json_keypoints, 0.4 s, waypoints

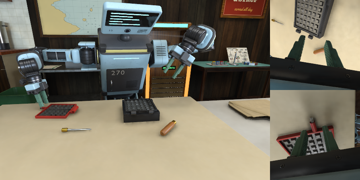R 305 -488 37, 4 17 -98, -97 23 0, 34. L 500 156 215, -4 -52 -85, 12 84 -52, 43. Base. Camera 1166 -177 373, -92 22 -32, 23 97 0
{"right": {"points": [300.3, -508.6, 155.6, 331.5, -494.5, 37.5, 279.4, -482.0, 37.3]}, "left": {"points": [505.0, 218.1, 317.5, 504.0, 182.3, 198.7, 496.2, 128.8, 231.8]}, "base": [0.0, 0.0, 0.000]}

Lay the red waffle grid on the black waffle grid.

{"right": {"points": [302.4, -510.1, 133.3, 332.1, -495.6, 15.2, 282.9, -483.9, 15.1]}, "left": {"points": [505.1, 218.0, 317.4, 504.1, 182.2, 198.6, 496.2, 128.7, 231.7]}, "base": [0.0, -0.1, 0.000]}
